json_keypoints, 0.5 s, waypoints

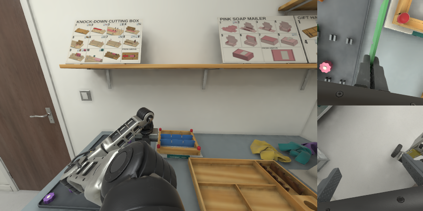R 272 -289 326, -32 -34 -88, -73 68 0, 110. L 81 564 132, 3 17 -99, 98 -22 0, 3. Base. Head 80 18. Camera 56 92 524, 17 94 -31, 98 -17 0
{"right": {"points": [310.9, -248.4, 432.6, 319.6, -333.5, 326.2, 224.8, -244.6, 326.7]}, "left": {"points": [76.6, 543.5, 249.8, 92.0, 561.2, 131.5, 69.4, 566.2, 131.6]}, "base": [0.0, 0.0, 0.000], "head": [1.395, 0.312]}

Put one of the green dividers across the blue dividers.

{"right": {"points": [311.0, -248.5, 432.5, 319.7, -333.6, 326.2, 224.9, -244.7, 326.7]}, "left": {"points": [253.8, 639.7, 257.9, 268.4, 657.8, 139.7, 248.7, 662.5, 139.7]}, "base": [0.0, -0.1, 0.000], "head": [1.394, 0.312]}
